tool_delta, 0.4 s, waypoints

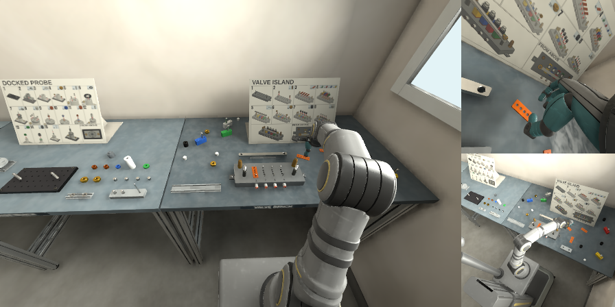R 334 513 542, 0 100 0, 43 0 90, 18, tips 13 18 91, 14 61 92, 5 37 62. Base. Camera 551, 0 69 72, 100 0 0

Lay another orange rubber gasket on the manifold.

R500499541500500499501t500499500i500500500m500500500
